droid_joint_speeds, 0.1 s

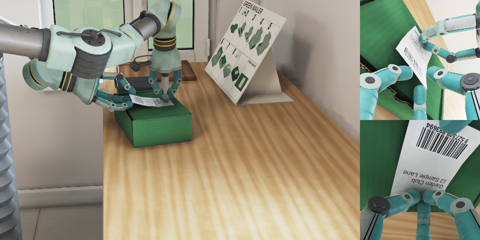R joints 73 5 -60 56 101 -112 6, 632 -5 872, 6 20 -98, 27 94 21, 5, tips 0 -8 146, 8 9 148, -5 10 148. L joints 56 17 -93 120 24 -118 -54, 526 -9 877, 93 -12 -34, 34 -4 94, 23, tips 0 19 147, 17 -10 146, -17 -10 146. Torso joints 331. Base. Camera 237 -1470 1355, 27 90 -34, 96 -29 0

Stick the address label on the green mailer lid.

[0.00, 0.00, 0.00, -0.01, 0.00, 0.00, 0.00, 0.95, 0.000, -0.011, 0.001, 0.000, 0.000, 0.000, 0.000, 0.000, 0.000, -0.11, 0.00, 0.06, 0.17, 0.04, -0.22, 0.00, 0.84, 0.000, 0.000, 0.000, 0.000, 0.000, 0.000, 0.000, 0.000, 0.000, 0.000, 0.000, 0.000, 0.00]
